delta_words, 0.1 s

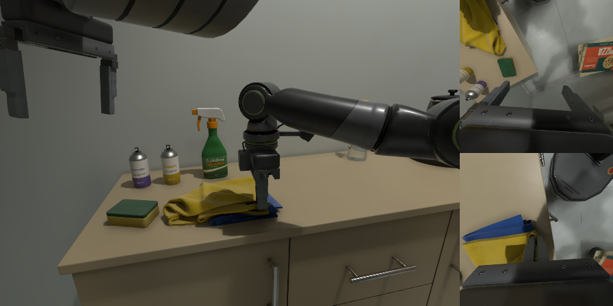R 57 239 428, 0 100 0, 6 0 -100, 4. L -226 20 324, -15 99 -4, -37 -9 -92, 110. Camera 286, -1 29 96, 100 4 0

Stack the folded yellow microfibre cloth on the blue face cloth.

R down 2 open 2 L right 0
